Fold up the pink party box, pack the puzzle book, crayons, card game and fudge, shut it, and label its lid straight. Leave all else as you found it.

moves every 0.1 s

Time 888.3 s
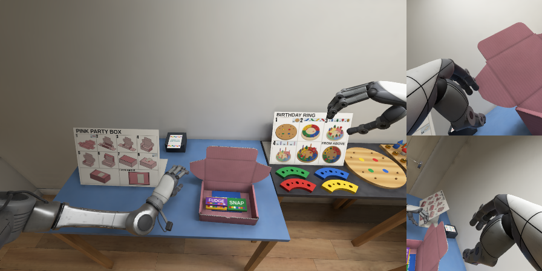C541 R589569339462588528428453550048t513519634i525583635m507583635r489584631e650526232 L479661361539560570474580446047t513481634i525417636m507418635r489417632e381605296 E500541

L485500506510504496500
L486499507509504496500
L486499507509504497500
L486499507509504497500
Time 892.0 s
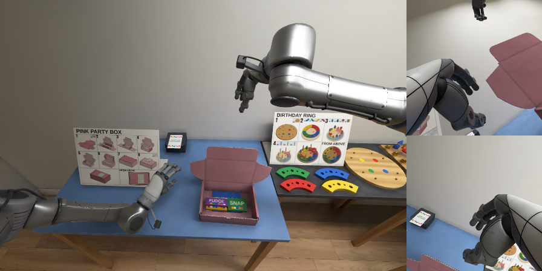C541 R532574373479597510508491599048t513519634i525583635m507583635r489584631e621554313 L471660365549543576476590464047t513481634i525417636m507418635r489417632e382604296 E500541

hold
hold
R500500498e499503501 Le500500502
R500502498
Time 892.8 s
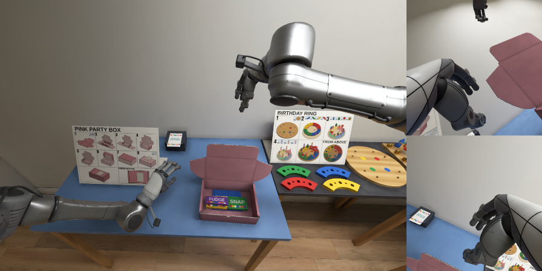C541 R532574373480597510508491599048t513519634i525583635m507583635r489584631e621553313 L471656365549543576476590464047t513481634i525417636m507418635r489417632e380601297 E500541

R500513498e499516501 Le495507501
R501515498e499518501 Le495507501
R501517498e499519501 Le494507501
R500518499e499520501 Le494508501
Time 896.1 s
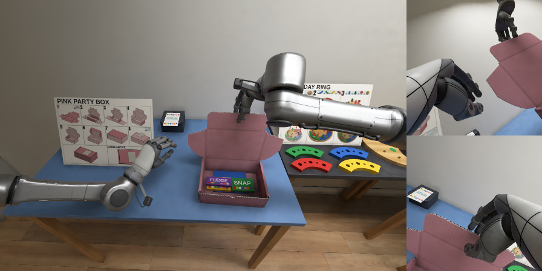C541 R532587372479597510509491599026t515529634i525570635m507572635r489571631e622561312 L471619365549543576476590464010t516462634i525436636m507436636r489436632e368580296 E500541

R500507499t500501500i500499500m500499500 Lt500497499i499504499m500502500
R500502499t500503500i500498500m500498500 Lt501490497i499507498m500504499r500502500
Rt499496501i501503500m500499500 Lt500501500i500501500m500501500
Ri500502500 Lt500502501
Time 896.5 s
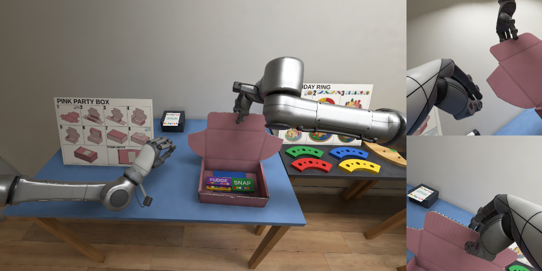C541 R531588372479597510509491599021t515532634i525569635m507570635r489571631e622563312 L471619365549543576476590464001t517458633i525441635m507440635r489438632e368580296 E500541

Rt500498500
Li500499500
L502499499
hold
hold
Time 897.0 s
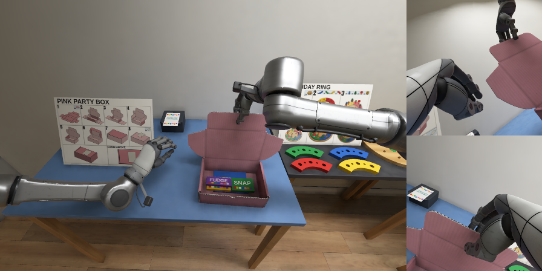C541 R531588372479597510509491599023t515531634i525570635m507570635r489571631e622563312 L472619365549543576476590464005t517460634i525439636m507439636r489439632e368580296 E500541

hold
Rt500503500i500497500m500497500r499497500
R500500499500499499500t501504500i500496500m500496500r499496500
Ri500496500m500496500r500496500
R500499499t500503500i500496500m500496500r500495500
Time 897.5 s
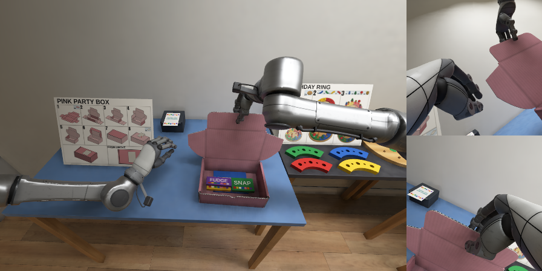C541 R531588372480598510508491599015t516534634i525566635m507566635r489567631e621563312 L472619365549543576476590464005t517460634i525439636m507439636r489439632e368580296 E500541

Rt500503500i500496500m500496500r500496500
Ri500495500m500496500r500495500
Rt500503500i500495500m500496500r500495500
Rt500503500i500495500m500496500r500495500
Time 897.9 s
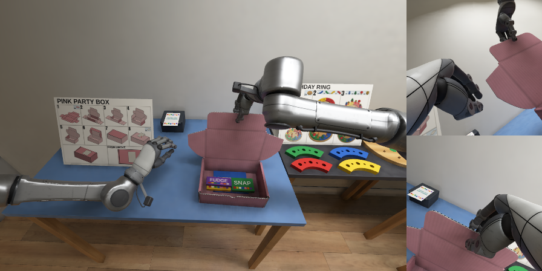C541 R531588372480598510508491599007t516538634i525561636m507561635r488561631e621563312 L471619365549543576476590464005t517460634i525439636m507439636r489439632e368580296 E500541

Rt500503500i500495500m500495500r500495500
Rt500503501i500495500m500495501r500495500
Rt501503500m500496500
Rt500501500m500499500
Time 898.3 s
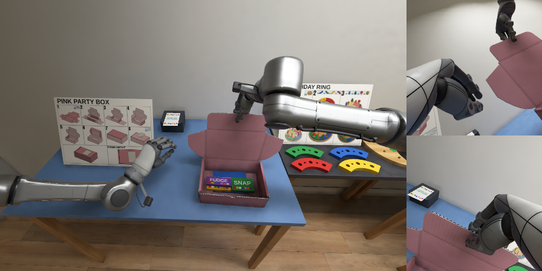C541 R531588372480598510508491599001t517540635i525557636m507556636r488556632e621563312 L471619365549543576476590464005t517460634i525439636m507439636r489439632e368580296 E500541

R500500498501500500500t501507497i499496498m500499498r500495500
R500500496504500500500t501514495i498493497m499497498r500498499
R500500494507500500500t502518494i498491496m499496498r500497499
R500500492510500500500t501517494r500496498
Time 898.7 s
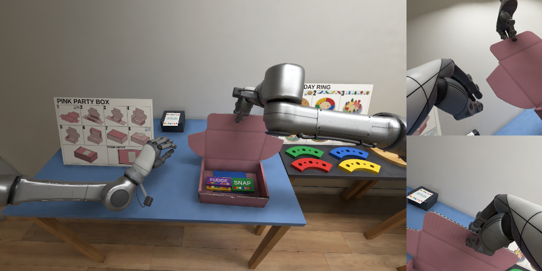C541 R531588371480597517508484598000t517541634i525556635m506556635r488555632e622564311 L472619365549543576476590464005t517460634i525439636m507439636r489439632e368580296 E500541

R499501490512500499500t501516494i498490496m500496498r500496498
R499502489513500499500t501516494
R499503490514500499500t501516494r501496498
R499504490515501499500t501516494e501517496
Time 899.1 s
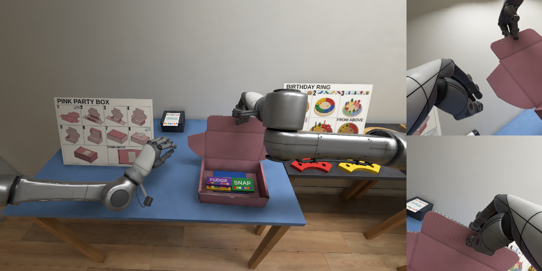C541 R531588368482591537507464593000t517542634i524556636m506556635r489555632e623570309 L471619365549543576476590464005t517460634i525439636m507439636r489439632e368580296 E500541

R499505490515501499500t501515494
R499506490514500499500t501515495r500496498
R499508491514500499500t501515495
R499509491514500499500t500515495
